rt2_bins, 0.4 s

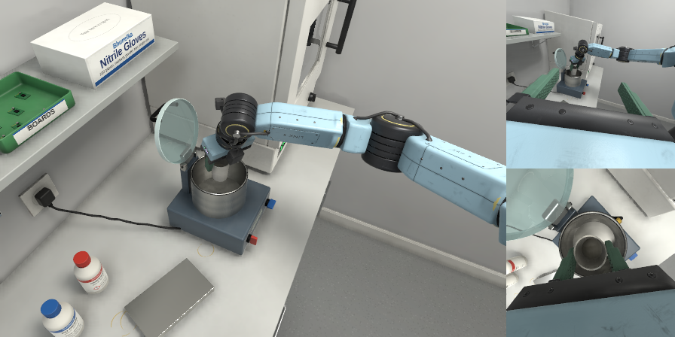R 599 -410 1083, 30 -19 -94, -54 -84 0, 52. L 399 98 1331, 19 -98 -7, -98 -18 -4, 110. Camera 337 116 1698, 21 -65 -73, -92 -39 8

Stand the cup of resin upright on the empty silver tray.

0 128 128 155 128 128 128 142 128 128 128 128 128 128 0
